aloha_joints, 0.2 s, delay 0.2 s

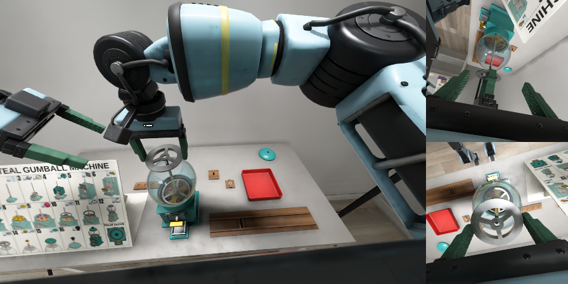R joints 127 -2 -95 85 -64 87 -93, 366 95 313, 0 0 -100, 2 100 0, 91. L joints 128 76 -93 121 131 -70 -34, 359 236 371, 11 -66 -74, 99 17 0, 99. Torso joints 503. Base. Camera 117 -7 574, 74 -6 -67, -8 -100 0
[2.226, 1.334, -1.620, 2.113, 2.278, -1.229, -0.596, 0.90, 2.215, -0.040, -1.655, 1.490, -1.114, 1.516, -1.628, 0.83, 0.503, 0.000, 0.000, 0.000]

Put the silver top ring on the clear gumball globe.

[2.226, 1.334, -1.620, 2.113, 2.278, -1.229, -0.596, 0.90, 2.206, -0.040, -1.661, 1.498, -1.123, 1.507, -1.623, 0.74, 0.503, 0.000, 0.000, 0.000]
